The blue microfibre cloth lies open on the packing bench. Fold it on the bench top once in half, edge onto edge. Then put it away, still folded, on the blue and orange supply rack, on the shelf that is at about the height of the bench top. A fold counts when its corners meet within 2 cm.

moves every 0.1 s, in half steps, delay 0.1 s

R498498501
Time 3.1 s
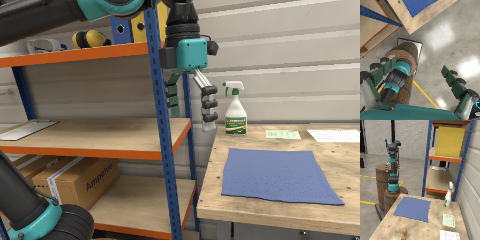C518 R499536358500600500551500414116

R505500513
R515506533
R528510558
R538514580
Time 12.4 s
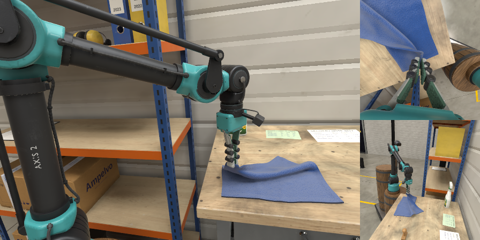C518 R530586403500600500421500439004

R496504498500504500500
hold
hold
hold
hold
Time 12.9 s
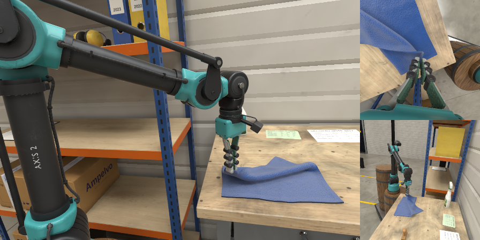C518 R529589401500600500418500442004

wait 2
R495512496500504500500
R492526491
R490532487500504500500
R490532487500504500500
R490532487499506498500
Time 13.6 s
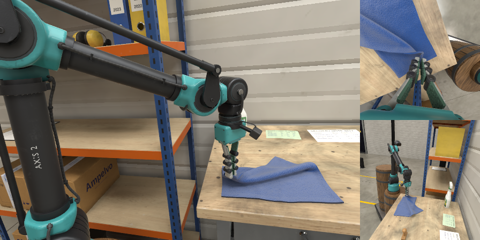C518 R527595400500600500417500444004

R491528489499504498537
R494516494500502500500
R496504498
hold
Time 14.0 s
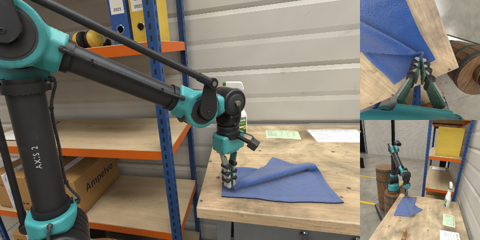C518 R526600398500600500416500446004

hold
hold
hold
hold
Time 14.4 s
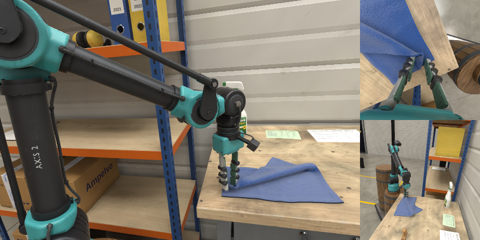C518 R526600398500600500416500446034

R497498499
R486498492
R475498485
R470496481
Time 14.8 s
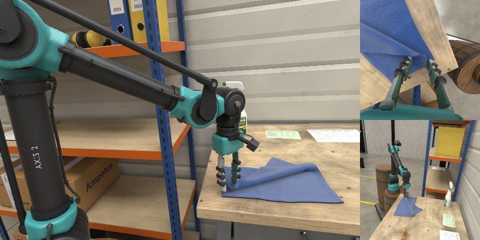C518 R525600397500600500416500446041

R470496481
R467498480
R468500482
R475504485
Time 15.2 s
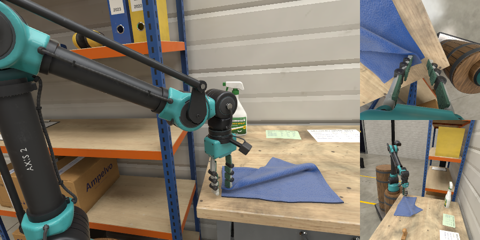C518 R519600393500600500416500446041

R485508490
hold
R497500499
hold
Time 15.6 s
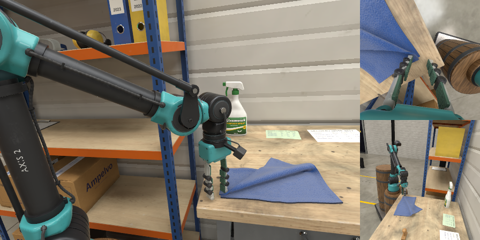C518 R515601391500600500416500446041

hold
R497476499
R501454502
R521440511500492500500
R545440524500484500503
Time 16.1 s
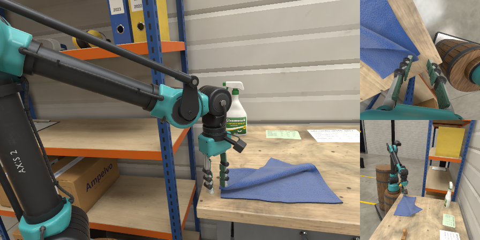C518 R516595391500600500416500446041

R568454536500478500500
R582472544500474500504
R588482546500470500500
R588484546502470499500
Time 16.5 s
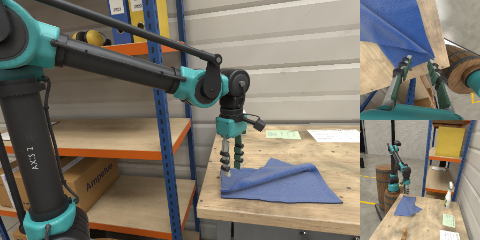C518 R531587399499600500427499432045

R589482547502470499500
R589482547501470497504
R588482546501470497500
R588482546501470497500
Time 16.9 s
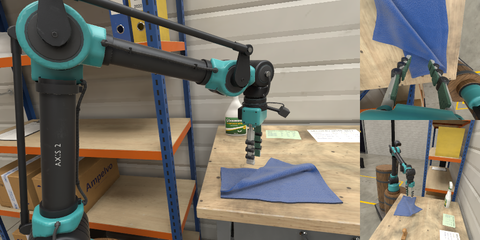C518 R550584409500600500444500417049

R588480546500470500500
R586482547500470500503
R585482545501472497500
R578484542501474497500
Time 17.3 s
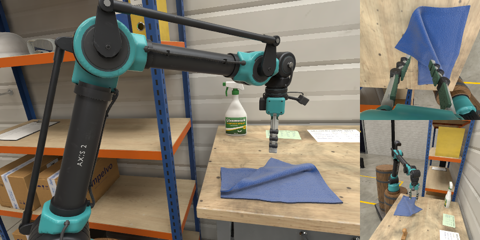C518 R570580419499600499464499407052

R564486534502478499500
R545490524502484499500
R523492512501492497500
hold
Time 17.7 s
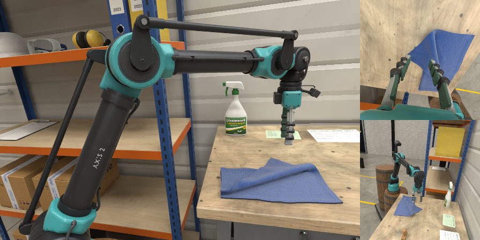C518 R582578426499600500478499402052

hold
hold
hold
R490516511500492500495
R480536521500486500486
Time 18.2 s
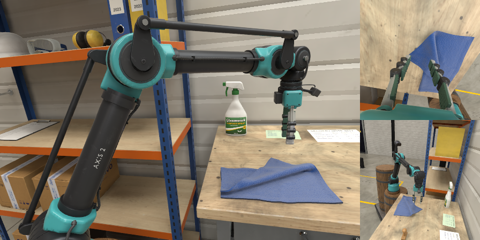C518 R583578426500600500478500402052

R473554533500480500500
R470560536500476500484
R473556530500480500500
R481544518500486500500
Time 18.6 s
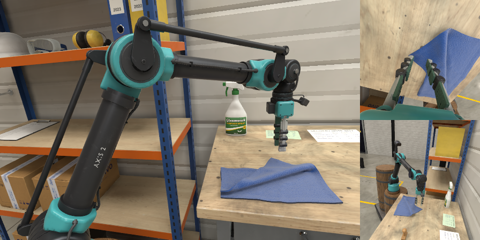C518 R577591433500600500494500400035

R490538511
R494536506501496502500
R497534502
R497530499500500500500
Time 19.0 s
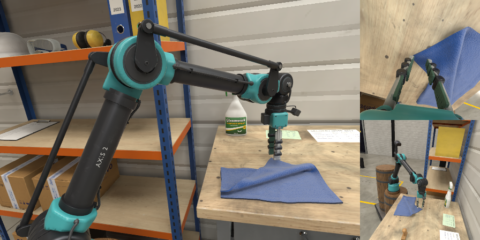C518 R576599435500600500499500400035

R499516498
R499502498500500500497
hold
hold
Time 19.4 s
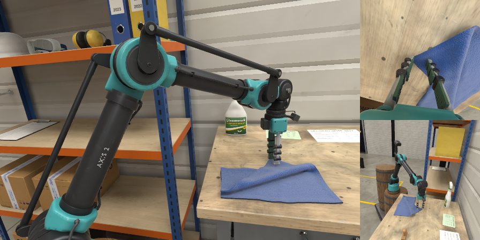C518 R575603435500600500499500400035

R498502501500500500508
hold
hold
hold
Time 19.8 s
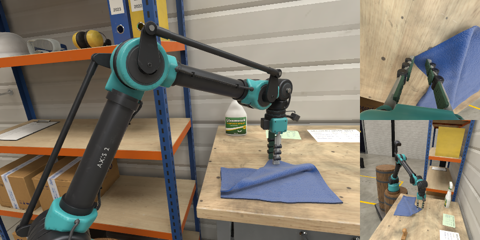C518 R575603435500600500499500400033

hold
R500502496502500499491
R499502491502500499490
R499502487500500500490
R499502487
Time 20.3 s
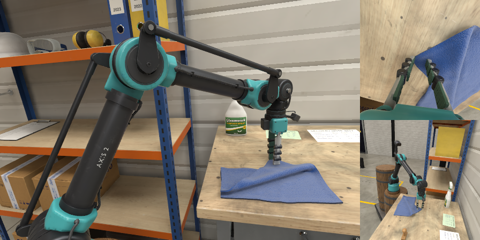C518 R575603434500600500499500400033

R499502487
R498502489500500500490
R498500492500500500490
hold
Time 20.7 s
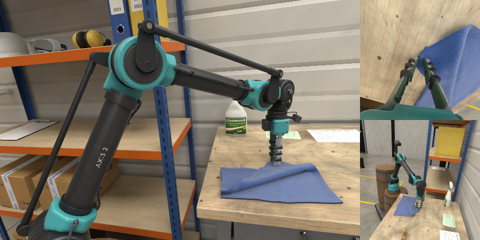C518 R575603432500600500500500400016

hold
R499500498499500498494
R499500498500500500494
hold
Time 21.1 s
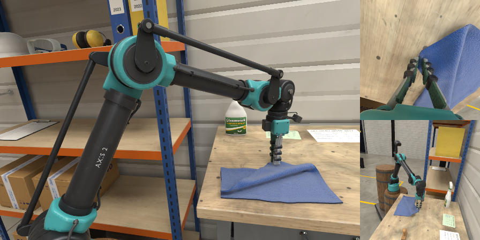C518 R576603431500600500500500400008

R498500501500500500495
hold
hold
hold
